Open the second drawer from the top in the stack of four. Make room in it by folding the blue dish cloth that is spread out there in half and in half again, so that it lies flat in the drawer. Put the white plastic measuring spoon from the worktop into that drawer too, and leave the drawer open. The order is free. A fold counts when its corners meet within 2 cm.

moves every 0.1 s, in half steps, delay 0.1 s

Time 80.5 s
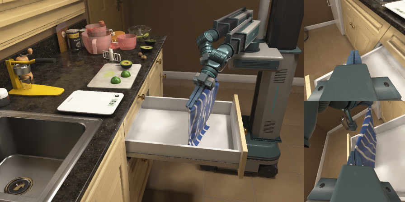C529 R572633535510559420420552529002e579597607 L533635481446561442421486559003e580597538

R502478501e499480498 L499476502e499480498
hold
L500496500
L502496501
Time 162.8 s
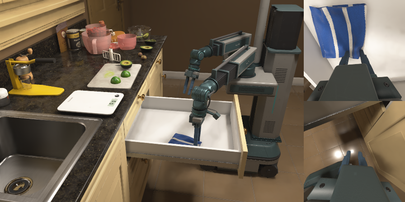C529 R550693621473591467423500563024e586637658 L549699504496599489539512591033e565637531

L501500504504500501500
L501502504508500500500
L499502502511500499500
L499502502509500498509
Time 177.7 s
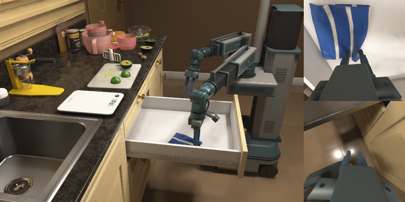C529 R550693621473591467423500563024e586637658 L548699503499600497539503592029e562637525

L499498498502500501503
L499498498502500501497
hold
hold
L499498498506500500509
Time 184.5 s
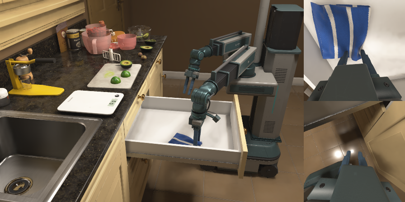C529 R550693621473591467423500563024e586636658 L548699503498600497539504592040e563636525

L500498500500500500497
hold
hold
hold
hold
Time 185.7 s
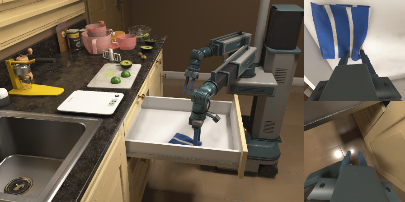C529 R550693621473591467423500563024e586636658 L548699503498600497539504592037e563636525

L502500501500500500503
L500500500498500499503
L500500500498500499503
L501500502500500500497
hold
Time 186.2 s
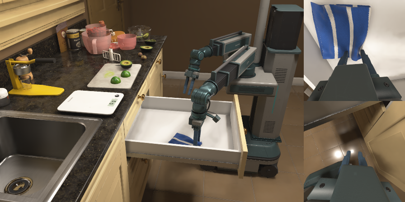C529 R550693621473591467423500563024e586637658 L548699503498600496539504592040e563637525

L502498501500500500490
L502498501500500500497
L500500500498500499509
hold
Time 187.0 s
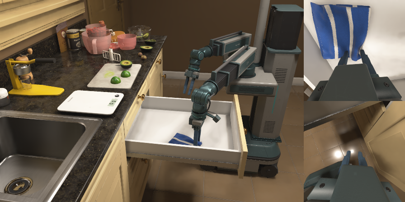C529 R550693621473591467423500563024e586637658 L548699503498600496539504592039e563637525

L504498509
L505498510
hold
hold
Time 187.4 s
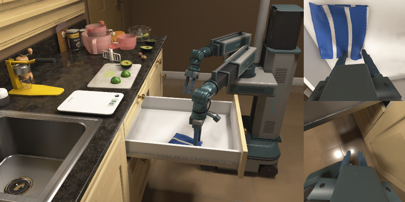C529 R550693621473591467423500563024e586637658 L549699504497600497539504592049e564637526

hold
L502498507499500498506
L504498509
hold
hold
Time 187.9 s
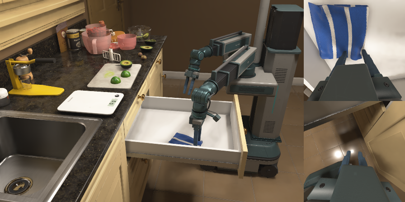C529 R550693621473591467423500563024e586637658 L549699505498600497539504592050e564637527

hold
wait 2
R498494499 L501494502
R498482499e500484500 L501482502e503484505
R500470500e500472500 L501470502e503472505
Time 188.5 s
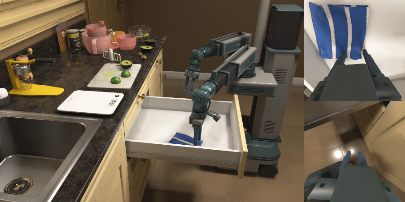C529 R550693621473591467423500563024e586636658 L549699505498600497539503592054e564636527

R501466502e500468500 L501464502e501468502
R501478502e500480500 L502476501e502480501
hold
hold
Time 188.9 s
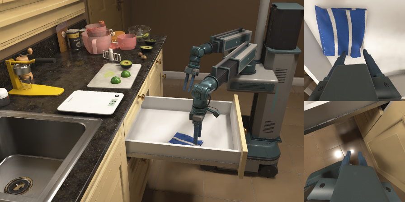C529 R550688621473591467423500563024e586631658 L549694505498600496539504592055e564631528

hold
hold
L495496490502500501460
L488496478502498501460
L481496463502496501460
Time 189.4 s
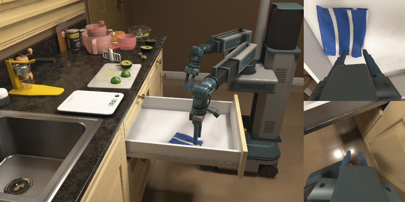C529 R550688621473591467423500563024e586631658 L548694503498600497539503592055e564631527

L478496454502496501500
L475496449502496499460
L475496451501496498471
L475496451500494500500
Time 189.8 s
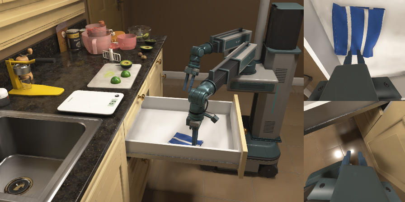C529 R550688621473591467423500563024e586631658 L544694493499600499536502593015e559631516

L477496452502494501500
L482496461
L488496476
L495494488
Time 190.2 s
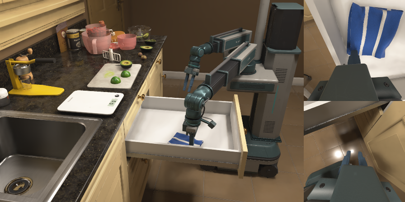C529 R550688621473591467423500563024e586631658 L539694484499600500533500594000e553631506

L499496496500498500500
hold
L501496502500500500500
hold
R502506501e500508500 L499504502e498508499
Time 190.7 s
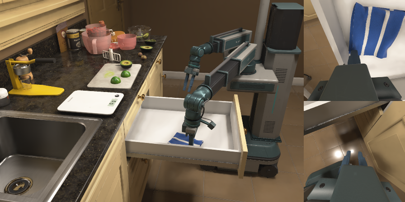C529 R550688621473591467423500563024e586631658 L539694483499600500533500594000e552631504

R502520501e500522500 L500518500e498522499
R500528500e500530500 L500526500e498530499
R500522500e500524500 L502520501e500524500
hold
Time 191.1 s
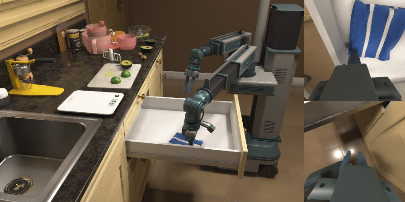C529 R550693621473591467423500563024e586635658 L538699483499600500533500594000e552635504

hold
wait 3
R501500502 L502500501
R499502502 L502502501
R500502500
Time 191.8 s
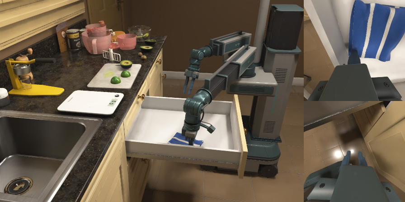C529 R550693621473591467423500563024e586636658 L538699483499600500533501594000e552636504

hold
hold
hold
R500494500 L502496501
R500482500e500484500 L502484501e500484500
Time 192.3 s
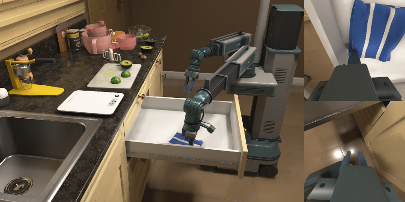C529 R550693621473591467423500563024e586637658 L538699483499600499533501594000e552637504

R500470500e500472500 L501472502e500472500
R499468502e498470499 L501466502e500470500
R499478502e498482499 L501476502e500482500
hold
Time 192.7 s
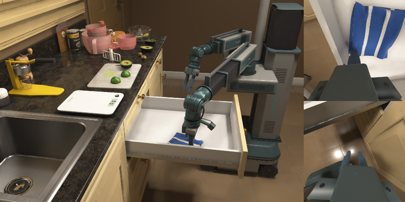C529 R550688621473591467423500563024e586632658 L539694483499600500533500594000e552632504

R502498501
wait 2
L516496523502506499500
L532496547503512497540
L542496562505516497540
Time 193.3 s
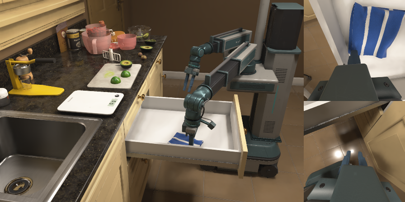C529 R550688621473591468423500563024e586631658 L540694485500600501534499594000e553631505

L542496564505516497540
L543496567507516498540
L540494562507514498540
L526496539504510499533
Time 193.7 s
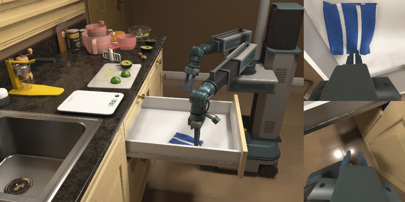C529 R550688621473591467423500563024e586631658 L548694498502600504545495589012e560631516

hold
hold
hold
hold
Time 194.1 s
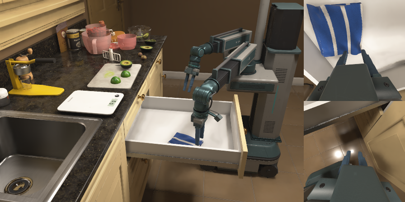C529 R550688621473591467423500563024e586631658 L551694503502600506549493587045e563631520

L502496501
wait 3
R499502502 L499500502
R499512502e500516500 L499512502e498516501
R502524501e500526500 L500524500e498526499
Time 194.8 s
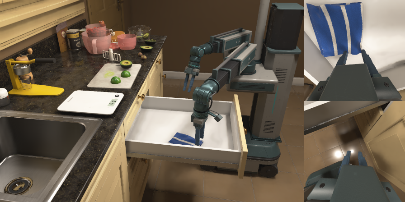C529 R550688621473591467423500563024e586632658 L552694503503600506549493587045e563632520

R502526501e500530500 L502526501e500530500
R502516501e500518500 L502514501e500518500
hold
hold
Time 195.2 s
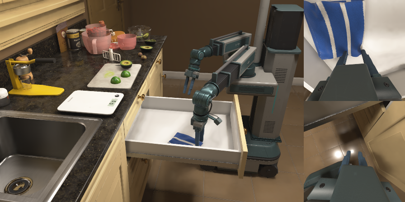C529 R550693622473591467423500563024e586636658 L551699503502600505549495587045e563636520

R498500499 L501502498503500497494
L499502496
L499502498503500497492
L499502498502500499500
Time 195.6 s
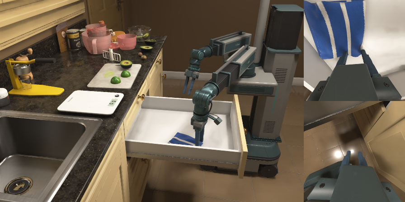C529 R550693622473591467423500563024e586636658 L551699503502600504549496587045e563636521

L499502498499498502500
L501500502498498501500
L501500502493500502500
L501500502493500504500
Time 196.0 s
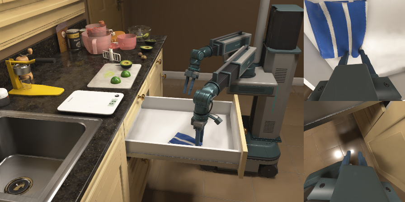C529 R550693621473591467423500563024e586637658 L551699502499600500549500587037e564637522

hold
L502500501500500500503
hold
hold
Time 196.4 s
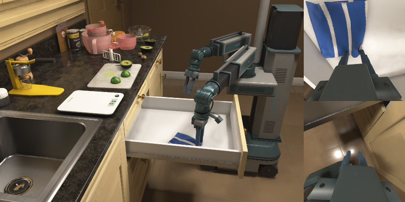C529 R550693621473591467423500563024e586637658 L551699502497600496549504587037e566637525

hold
hold
hold
L501500502500500500509
hold
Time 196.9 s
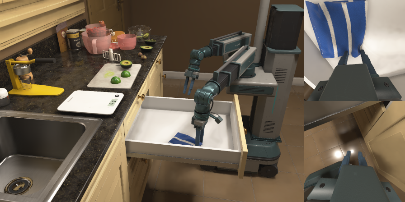C529 R550693621473591467423500563024e586636658 L551699502498600497549504587039e566636525

L501500502
L501500502500500500500
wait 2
L503500505500500500505
L504500507
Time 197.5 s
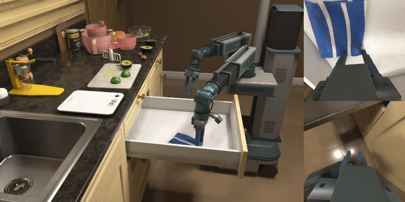C529 R550693621473591467423500563024e586636658 L551699502498600497549503587048e566636524

hold
hold
L499498502500500500500
hold
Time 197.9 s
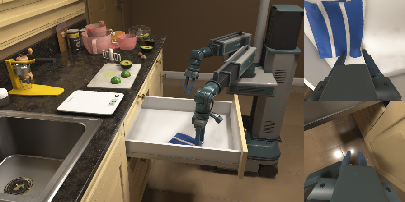C529 R550693621473591467423500563024e586637658 L552699503498600497549504587052e566637525

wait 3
L499498502498500487500
L499496502491500474500
L499490502485500465500
L499482502484500462490
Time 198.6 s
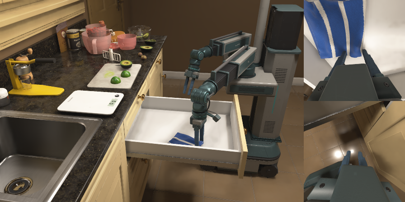C529 R550693621473591467423500563024e586637658 L552699503506600493549503587052e562637527

L499472502481500459460
L496464499480498461460
L472472481487488471460
L444484463496480486460
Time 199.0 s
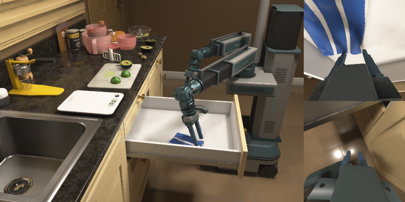C529 R550693621473591467423500563024e586637658 L551694503534592481549500587047e546637533

L430494455499478498468
L428500454501476502500
L430506455504476509500
L436510456504478516500
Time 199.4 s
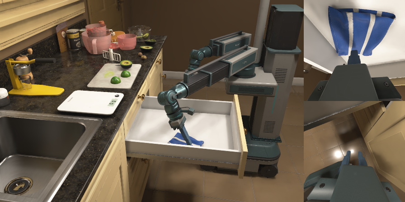C529 R550693621473591467423500563024e586637658 L538693494541590485534500594000e529637521

L464514473507486521500
L491514489506496523500
L507512498505500524500
L509508498506500523500
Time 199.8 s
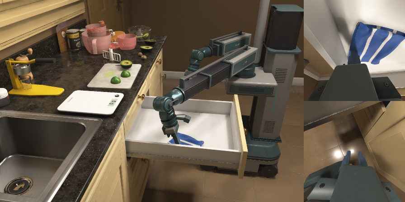C529 R550693621473591467423500563024e586637658 L529696487530595493524499597000e526636510

L514504494504500516500
L520500489
L524496488499498502500
L524496488500496500500
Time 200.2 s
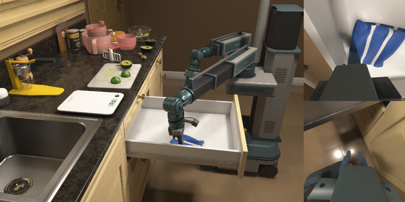C529 R550693621473591467423500563024e586636658 L532698486519598496524499597000e535636508

L526496489499496502500
L526498489501496504500
L524498490501496504500
L519498491501496502500
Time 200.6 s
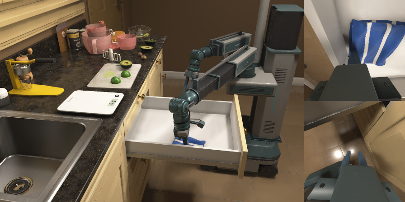C529 R550693621473591467423500563024e586636658 L537698484518598497522500598000e540636506

L512496495
hold
hold
L496496501
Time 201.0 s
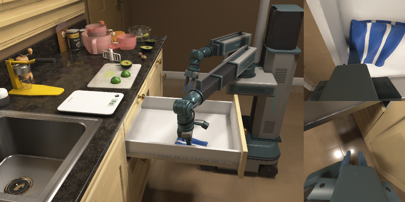C529 R550693621473591467423500563024e586636658 L539699482517599498520499598000e543636504

L491496504
L483496508500502500500
L478496512
L477496514500504500500
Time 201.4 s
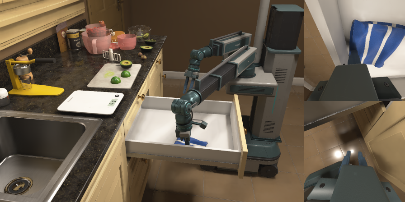C529 R550693621473591467423500563024e586636658 L537699483517599497520499598000e541636504

L478496512
L482496511499502502500
L487498509499502502500
L492496506
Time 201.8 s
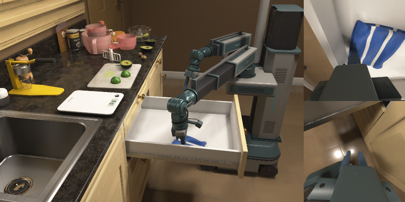C529 R550693621473591467423500563024e586636658 L533699485516599497522499598000e538636506

hold
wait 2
L496496505
L493496508
L493496510
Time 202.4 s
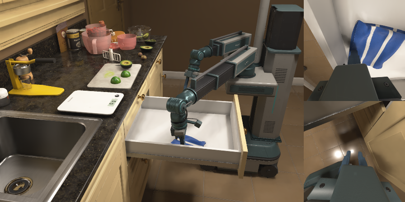C529 R550693621473591467423500563024e586636658 L532699486516599497523500597000e537636507

L493496510
hold
hold
hold
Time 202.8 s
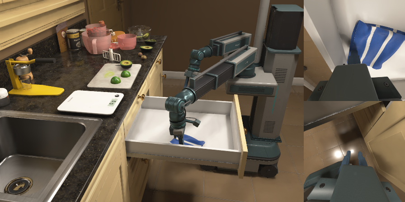C529 R550693621473591467423500563024e586636658 L531699487516599497522500597000e536636509

R500494500 L499492502
R500482500e500484500 L499480502e498484501
R502468501e500472500 L499468502e498472501
R501466502e502468501 L499464502e498468501
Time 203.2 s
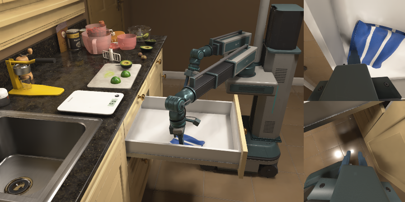C529 R550691621473591467423500563024e586635658 L531697487516599497523499597000e536635509

R501476502e500478500 L499474502e498478499
hold
hold
L504498501500502500500
L516498494502506509500
